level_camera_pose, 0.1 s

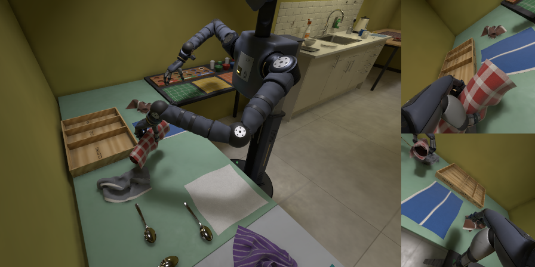R -157 520 1219, -1 100 0, -87 -1 -50, 96, tips 15 -12 123, 21 106 124, 4 107 125, -13 107 122, -28 105 102. L -227 585 722, 0 100 0, 83 0 -56, 44, tips 19 -13 124, 21 -73 126, 4 -72 125, -13 -72 122, -28 -68 109. Base. Camera 732, 1 61 79, 100 -2 0
R461630555499600500413499450096t500500500i500500500m500500500r500500500l500500500 L443646430500600500583500444044t500500500i500500500m500500500r500500500l500500500 B500500500

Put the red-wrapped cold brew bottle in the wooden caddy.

R461630555499600500413499451096t501500500i500501500r500501500 L446646425501600500585499447029t499461489i500521495m501510497r500505499l500501501 B500500479
